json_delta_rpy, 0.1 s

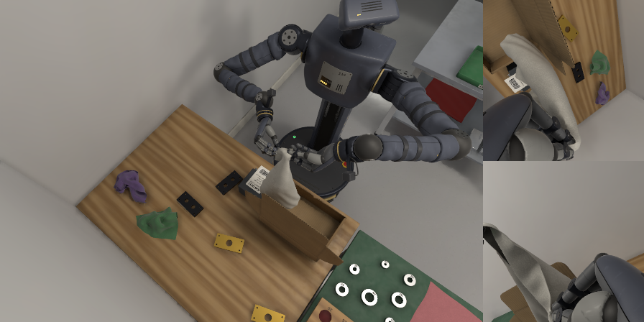R 521 -17 360, 30 94 -19, 95 -27 14, 0, tips 13 42 125, 18 50 125, 5 47 126, -13 47 121, -27 49 110. L 579 58 511, 21 -98 -1, -22 -6 97, 0, tips 13 -45 125, 21 -52 126, 3 -50 126, -12 -47 122, -28 -48 109. Base. Camera 1016 226 1386, -34 -29 -89, -56 82 -5

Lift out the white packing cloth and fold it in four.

{"right": {"position": {"x": 0.2, "y": -1.9, "z": 2.5}, "rotation": {"roll": -0.8, "pitch": -0.6, "yaw": 0.0}}, "left": {"position": {"x": -0.7, "y": 1.6, "z": -1.7}, "rotation": {"roll": 1.5, "pitch": -2.8, "yaw": 0.1}}}
